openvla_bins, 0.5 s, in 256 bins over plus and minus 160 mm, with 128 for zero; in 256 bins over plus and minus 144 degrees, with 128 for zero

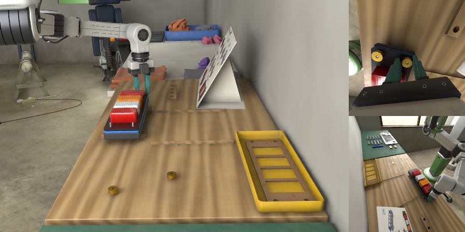R -127 -103 1615, 3 94 35, 92 -16 37, 32. Base. Camera 533, -3 -94 -35

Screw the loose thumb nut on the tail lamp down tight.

128 128 128 126 75 108 86 128 128 128
